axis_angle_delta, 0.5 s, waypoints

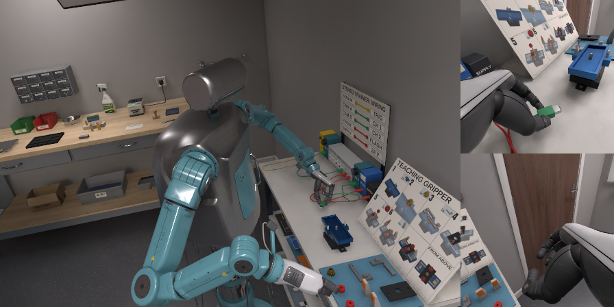R 399 -361 262, 39 60 -70, 84 -54 0, 12, tips 17 28 106, 18 66 108, 6 43 74. L 372 254 50, -8 -51 -86, -99 15 1, 4, tips 16 -33 124, 16 -60 125, 7 -45 63. Base. Camera 425 -960 933, -30 84 -45, 95 28 -13

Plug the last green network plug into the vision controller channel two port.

right gripper: 1.2; thumb: 0.0 -0.1 0.0; index: 0.0 0.0 0.0; middle: 0.0 0.0 -0.1
left position: -0.2 5.0 0.2; rotation: 0.02 0.01 1.00 21.8; gripper: 0.0; thumb: 0.2 -1.9 -0.7; index: 0.2 1.8 -0.7; middle: 0.0 0.0 0.0
base: 0.0 0.0 0.0
